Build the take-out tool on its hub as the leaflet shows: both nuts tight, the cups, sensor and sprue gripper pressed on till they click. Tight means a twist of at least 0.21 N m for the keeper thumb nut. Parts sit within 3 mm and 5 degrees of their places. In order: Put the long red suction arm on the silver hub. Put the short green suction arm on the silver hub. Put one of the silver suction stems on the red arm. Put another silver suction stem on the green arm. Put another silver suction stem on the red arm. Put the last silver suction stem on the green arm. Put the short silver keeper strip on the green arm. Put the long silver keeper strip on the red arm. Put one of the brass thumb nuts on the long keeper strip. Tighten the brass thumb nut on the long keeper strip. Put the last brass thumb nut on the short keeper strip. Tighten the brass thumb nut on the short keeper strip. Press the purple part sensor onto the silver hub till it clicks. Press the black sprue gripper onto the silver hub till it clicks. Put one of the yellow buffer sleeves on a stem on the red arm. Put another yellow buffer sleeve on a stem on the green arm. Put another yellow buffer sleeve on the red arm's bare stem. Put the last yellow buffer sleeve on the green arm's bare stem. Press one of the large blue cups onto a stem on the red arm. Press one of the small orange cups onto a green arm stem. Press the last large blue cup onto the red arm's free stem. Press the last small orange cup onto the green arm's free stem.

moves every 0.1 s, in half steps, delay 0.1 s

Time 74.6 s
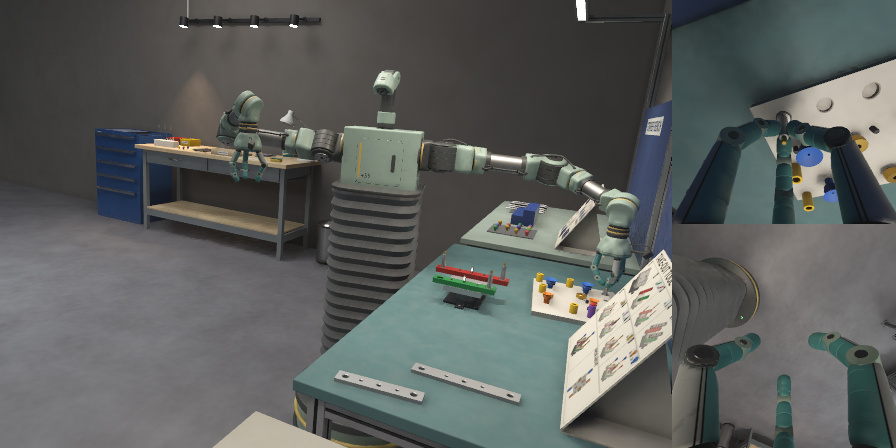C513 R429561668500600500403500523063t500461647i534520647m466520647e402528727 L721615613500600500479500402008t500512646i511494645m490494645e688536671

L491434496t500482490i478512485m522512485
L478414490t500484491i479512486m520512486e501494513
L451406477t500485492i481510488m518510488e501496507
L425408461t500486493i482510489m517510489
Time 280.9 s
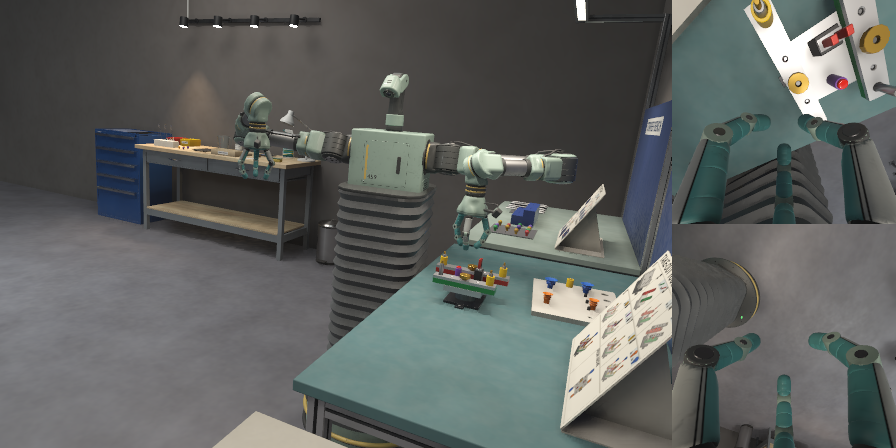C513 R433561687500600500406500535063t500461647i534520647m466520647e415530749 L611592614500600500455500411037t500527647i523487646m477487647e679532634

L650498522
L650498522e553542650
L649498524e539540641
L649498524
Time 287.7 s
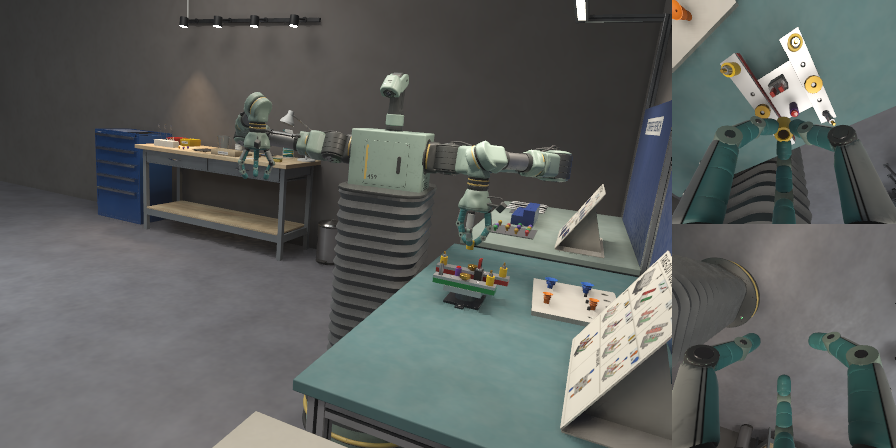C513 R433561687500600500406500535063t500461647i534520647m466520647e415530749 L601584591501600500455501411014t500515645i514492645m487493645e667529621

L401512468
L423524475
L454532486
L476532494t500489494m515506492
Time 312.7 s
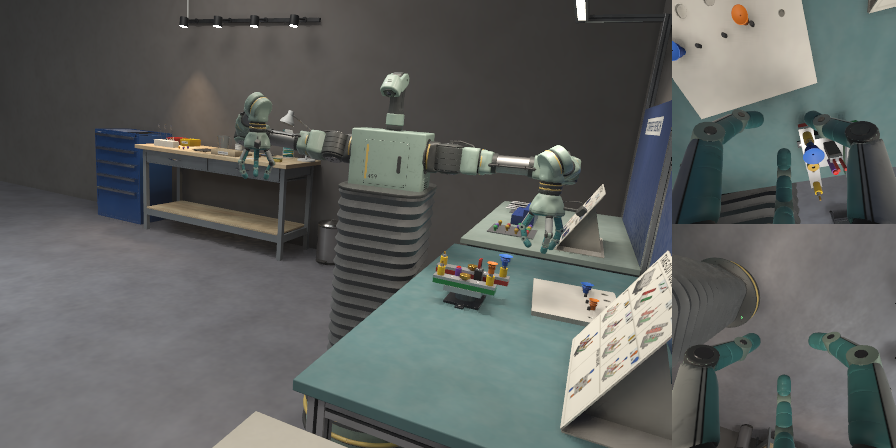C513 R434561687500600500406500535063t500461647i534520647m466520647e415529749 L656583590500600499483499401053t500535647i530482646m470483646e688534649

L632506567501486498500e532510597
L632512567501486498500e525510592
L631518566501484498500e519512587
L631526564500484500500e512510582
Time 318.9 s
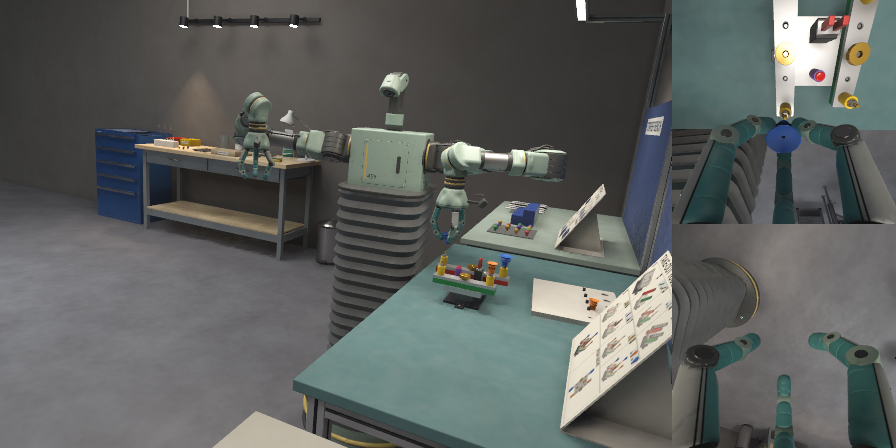C513 R433561687500600500406500535063t500461647i534520647m466520647e415529749 L591588611501600500505500400023t500519646i517490646m483490646e662528616

L501512503
hold
L502500501
hold
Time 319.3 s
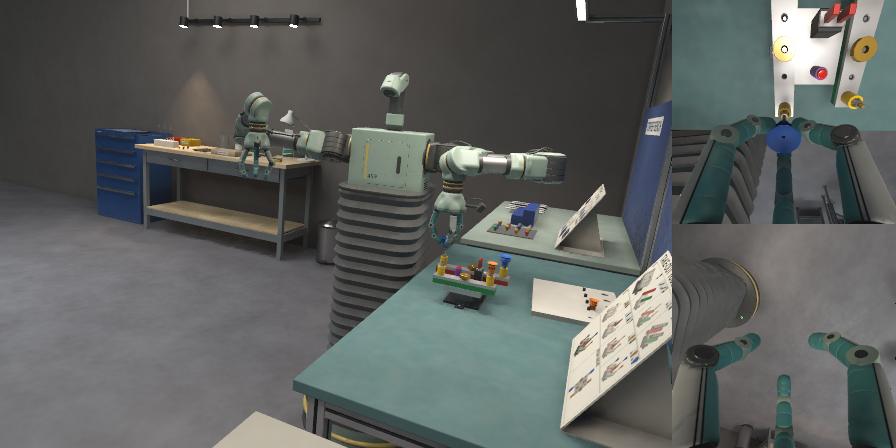C513 R433561687500600500406500535063t500461647i534520647m466520647e415529749 L591590611500600500505500400023t500519646i517490646m483490646e661530615

hold
hold
hold
L504498502
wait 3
L502500501
L503504499
L504508500
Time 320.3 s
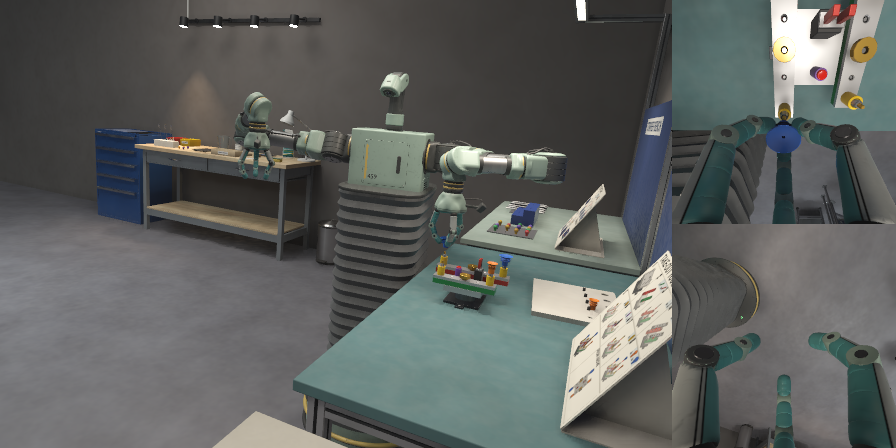C513 R433561687500600500406500535063t500461647i534520647m466520647e415529749 L591590611500600500505500400023t500519646i517490646m483490646e661530615

L504510500
L504512502502500501500
L502514501
L501514503
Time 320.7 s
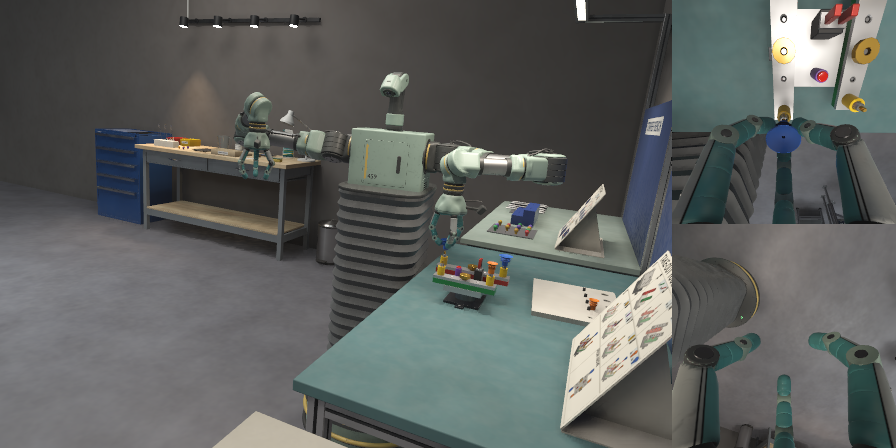C513 R433561687500600500406500535063t500461647i534520647m466520647e415529749 L591592610500600501505501400023t500519646i517490646m483490646e661531615

L501514503
L501514503t500487494i485510492m516510491
L502514501
L502514501
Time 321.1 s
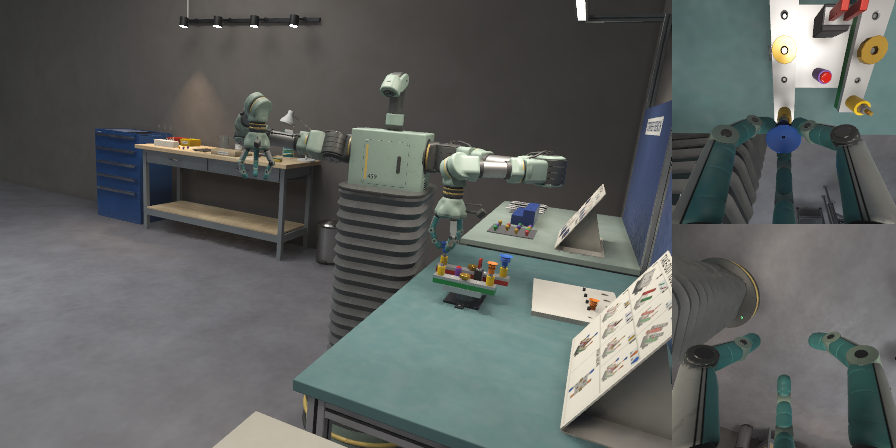C513 R433561687500600500406500535063t500461647i534520647m466520647e415529749 L591594610500600501505501400023t500519646i517490646m483490646e661532615

hold
hold
hold
hold
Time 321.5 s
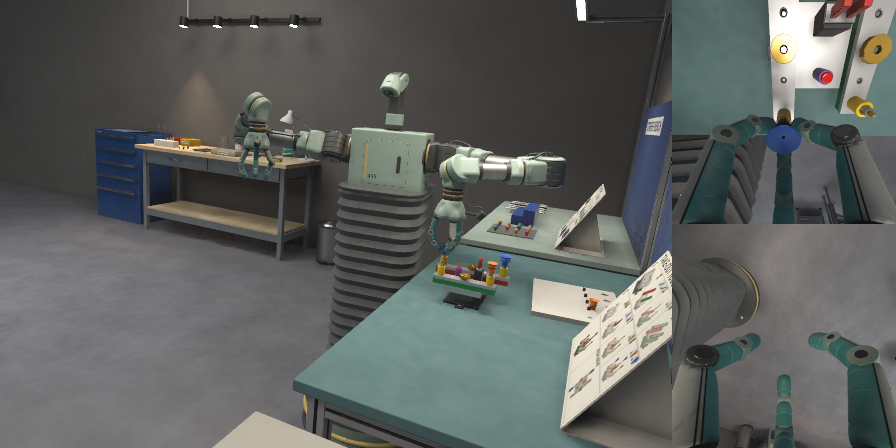C513 R433561688500600500406500535063t500461647i534520647m466520647e415529749 L591595610500600501505501400022t500519646i517490646m483491646e661533615

L504500502
L504494502
hold
hold
hold
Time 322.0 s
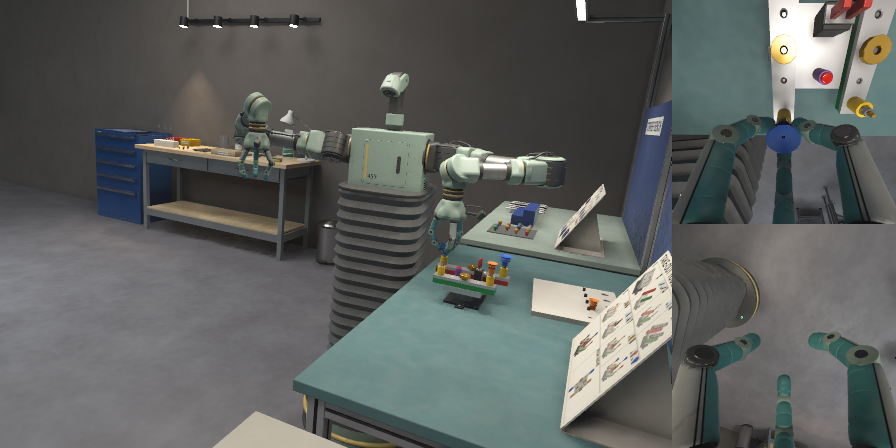C513 R433561687500600500406500535063t500461647i534520647m466520647e415529749 L591595610500600501505501400023t500519646i517490646m483491646e661533615

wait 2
Lt500489495i488509494m512508494
L502498501t500496498i496503498m504503498
Lt500501500i501500500m499500500
L502496501t500502500i502499500m498499500
Lt500503500i503498500m498498500
L501490503t500504500i503498500m497498500
L501476503t500511500i509495500m491495500
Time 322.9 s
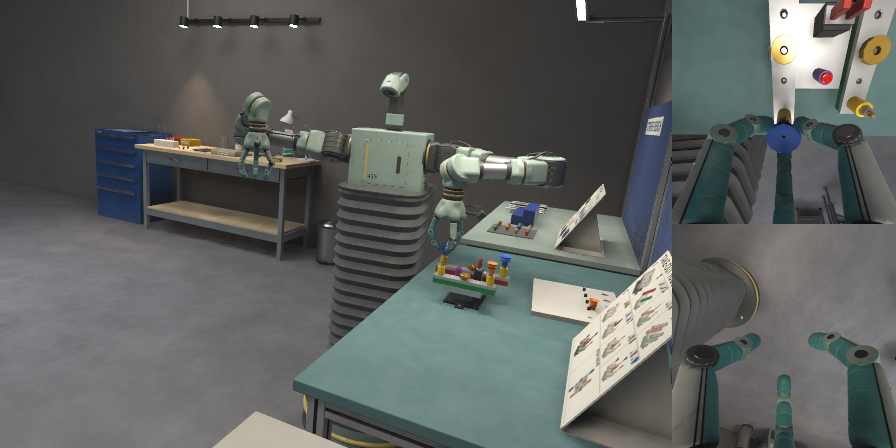C513 R433561687500600500406500535063t500461647i534520647m466520647e415529749 L591595610500600501505501400028t500522646i519489646m481489646e661533615

L504456502
L517438496
L537432490
L574444480m499499500
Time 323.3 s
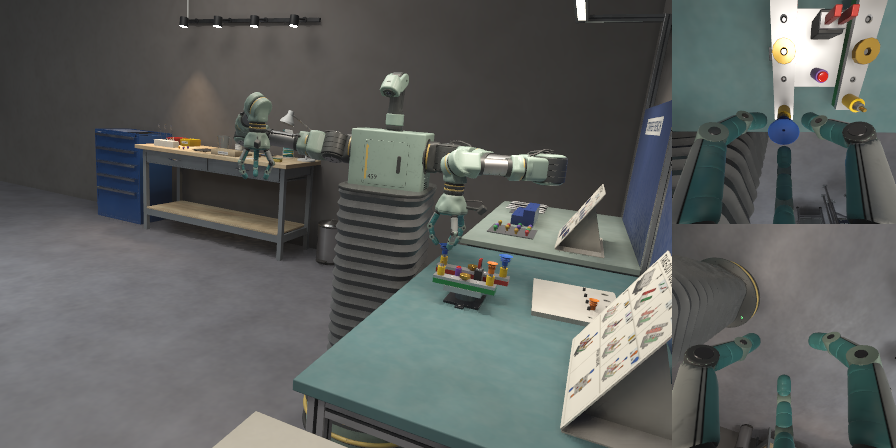C513 R433561687500600500406500535063t500461647i534520647m466520647e415529749 L592590610500600501505501400047t500532646i527484646m473485646e662530616

L608464468501500498500
L632484462
L646494457
L650498456
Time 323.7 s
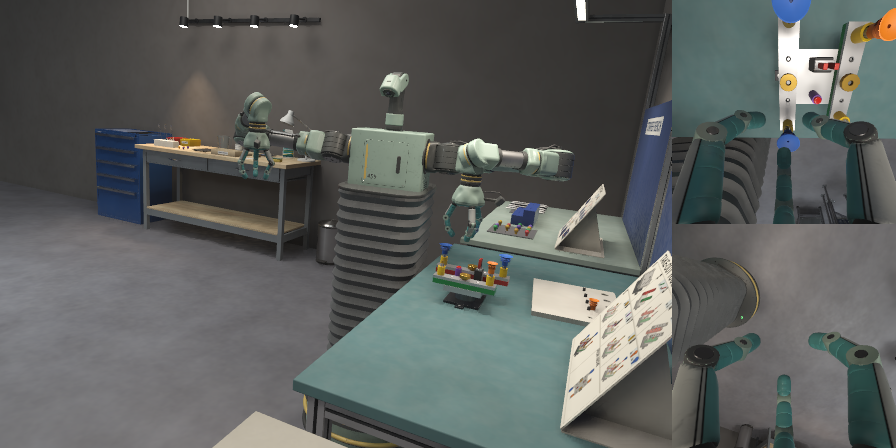C513 R433561687500600500406500535063t500461647i534520647m466520647e415529749 L605583606500600501505501400049t500532646i528484646m472484646e672529626

L650498456
L650498456
L649500458
L649500458498500499500
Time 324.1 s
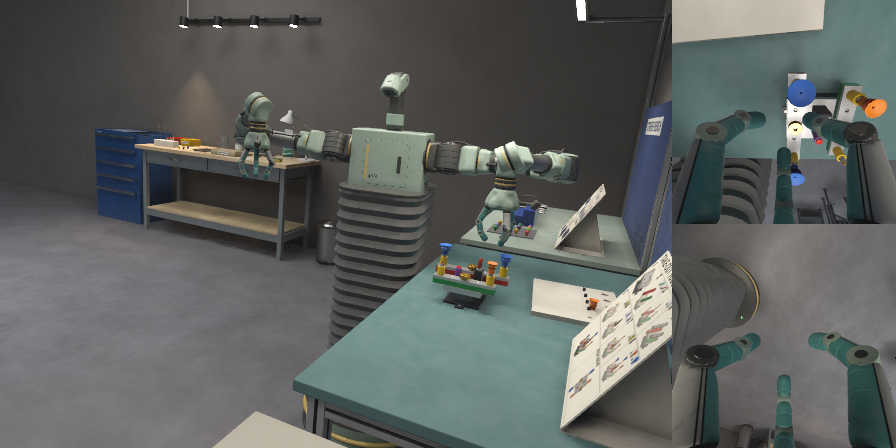C513 R434561687500600500406500535063t500461647i534520647m466520647e415529749 L628583599500600502505502400049t500532646i528484646m472484646e683532640

L649502458
L650504456
L648510456
L647516457
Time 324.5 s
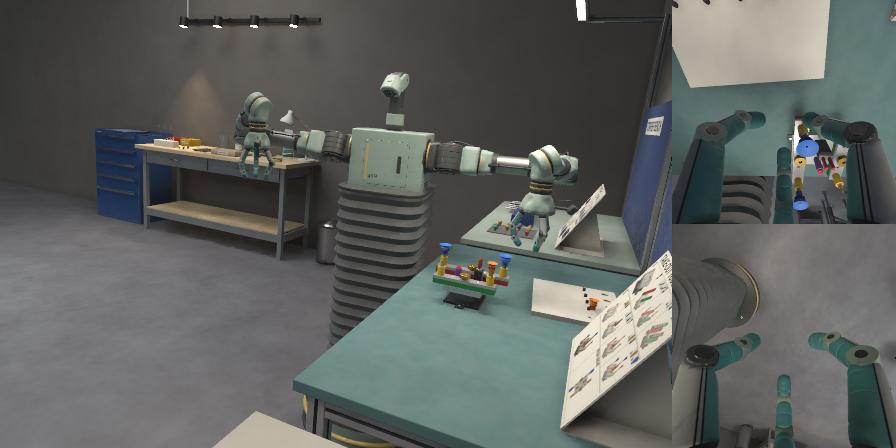C513 R434561687500600500406500535063t500461647i534520647m466520647e415529749 L650584592499600501506501400049t500532646i528484646m472484646e688534650

L646524457
L643534458
L638548460
L623566464
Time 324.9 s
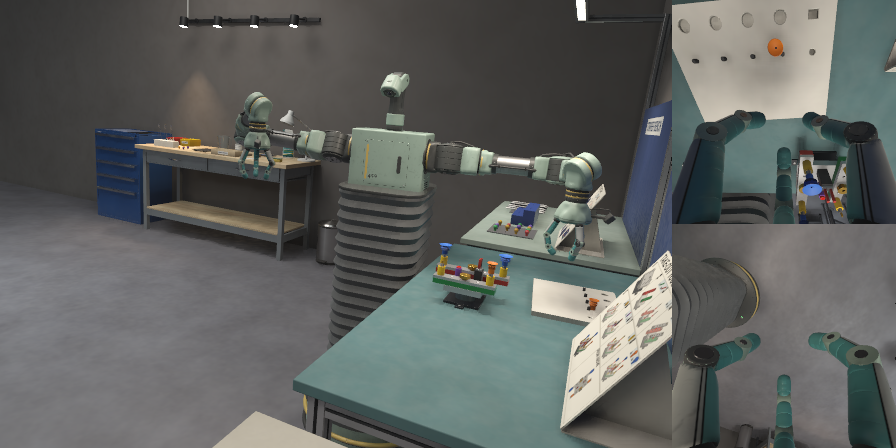C513 R434561687500600500406500535063t500461647i534520647m466520647e415529749 L673587585499600501505501400049t500532646i528484646m472484646e689535652

L602580471
L574586480
L547584488
L524570495
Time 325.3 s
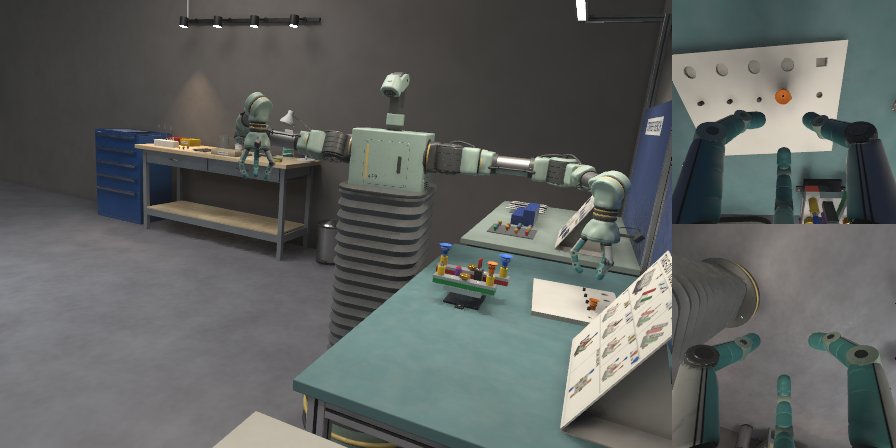C513 R434561687500600500406500535063t500461647i534520647m466520647e415529749 L690599579499600501505501400049t500532646i528484646m472484646e687535649

L509552500
L502530501
L499514502498500499500
hold
